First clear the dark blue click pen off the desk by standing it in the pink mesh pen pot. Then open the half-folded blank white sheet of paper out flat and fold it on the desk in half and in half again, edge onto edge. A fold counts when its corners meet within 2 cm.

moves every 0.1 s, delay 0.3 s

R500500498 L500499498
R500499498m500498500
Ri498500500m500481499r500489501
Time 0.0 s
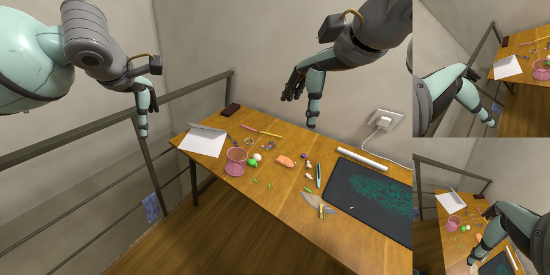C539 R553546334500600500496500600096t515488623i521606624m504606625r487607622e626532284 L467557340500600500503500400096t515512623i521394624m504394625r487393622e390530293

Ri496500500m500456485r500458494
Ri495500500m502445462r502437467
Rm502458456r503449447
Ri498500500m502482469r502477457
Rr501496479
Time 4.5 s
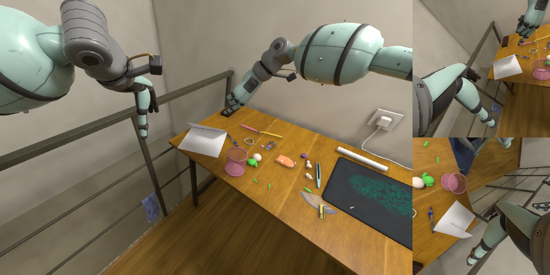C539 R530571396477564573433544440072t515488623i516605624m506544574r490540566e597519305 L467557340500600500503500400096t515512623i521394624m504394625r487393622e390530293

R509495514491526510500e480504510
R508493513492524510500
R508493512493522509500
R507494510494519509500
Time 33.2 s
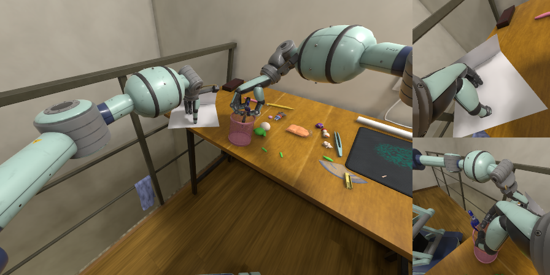C539 R532570363490586450402500521001t518534607i519556608m506543567r490542560e591518308 L491593404500600501515501401060t515491624i521416625m504416625r488415622e441546314

Rm500500501
Rt500501500i500499500
Rt500499500i500501500m500500499
Rm500500499 Lm500499501
Rt500499500i500501500
Rt500498500i500501500
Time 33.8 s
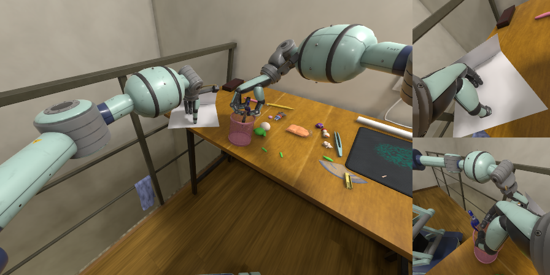C539 R532570363490586450402500521001t518534607i518557608m506543568r490542560e591518308 L491593404500600501516501401060t515491624i521416625m504416625r488415622e441546314

Rt500496500i499503500
Rt500494500i499508500m500500503r500499502
Rt500492501i499510500m500500505r500499504
Rm500500506r500499505
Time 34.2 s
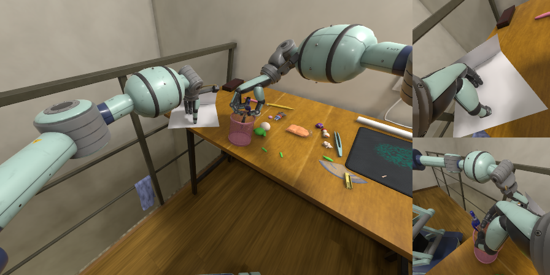C539 R532570363490586450402500521004t518532607i518558608m506543567r490542560e591518308 L491593404500600501516501401060t515491624i521416625m504415626r488415622e441545314

Rt499498499
Ri500501499r500500502
Rt500501499m500500501r500500501
Rm500500501
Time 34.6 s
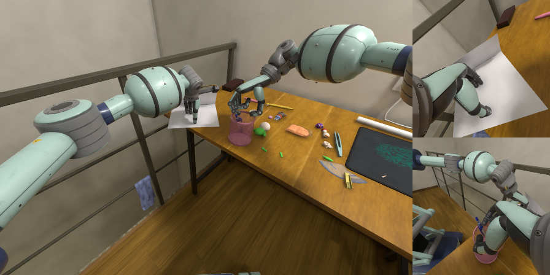C539 R532570363490586450402500521017t517524607i517568608m506543572r490541564e591518308 L491593404500600501516501401060t515491624i521416625m504415626r488415622e441545314

hold
Rr500500501
Lm500499500
R501499498
R501496498
R501491499
R501484500
R502480501501500500500
R507478503503501500500
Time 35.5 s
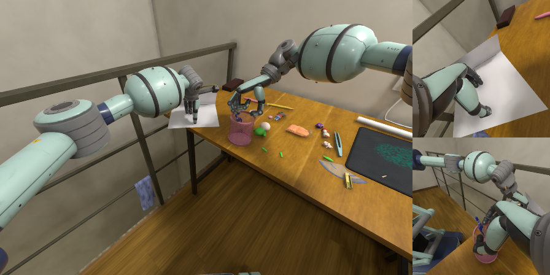C539 R533569363490586450402500521016t517525606i517569607m506543574r490541566e591517308 L491593404500600501516501401060t515491624i521416625m504415625r488415622e441545314

R513479507506502499500
R522481512510503497500
R528484516514503496500
R531489518516504495500 Lt501500500
